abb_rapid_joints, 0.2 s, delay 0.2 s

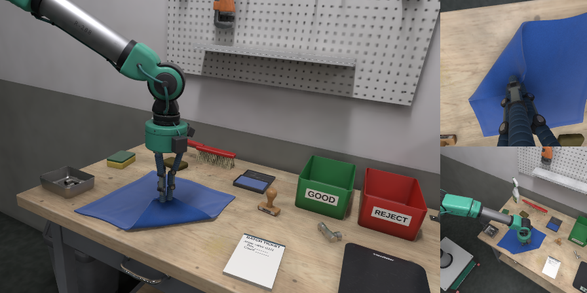R joints -30 55 18 47 0 59 85, 867 479 67, 1 0 -100, -82 -58 0, 7. Torso joints 239. Camera 1276 -103 468, -39 86 -34, 90 44 8
MoveAbsJ [-29.9,54.7,18.5,47.4,-0.4,59.2,84.7], vmax, fine, tool0;
g_MoveTo 7.2;
Set_torso [239.0];

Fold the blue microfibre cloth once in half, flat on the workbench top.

MoveAbsJ [-32.4,50.2,21.4,52.5,0.3,55.9,72.7], vmax, fine, tool0;
g_MoveTo 4.7;
